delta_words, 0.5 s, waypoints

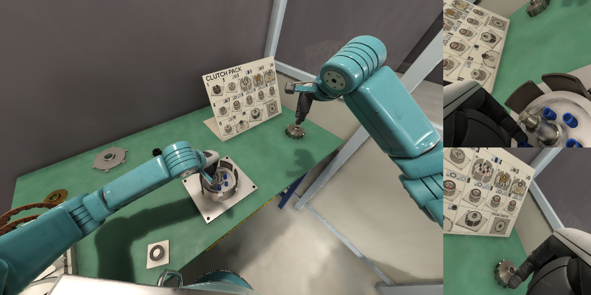R 238 297 400, 2 100 4, 27 -4 96, 9, tips 15 30 125, 15 63 126, 6 44 74. L -36 483 313, 0 100 -1, -41 -1 -91, 2, tips 15 -34 124, 16 -58 126, 6 -44 69. Base. Camera 545, 0 74 68, 100 0 0

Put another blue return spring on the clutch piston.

R right 0 close 1t500500500i500500500m500500500 L right 1 down 7 away 1 tipaway 0 close 2t501496499i500504499m500500500 B500500500
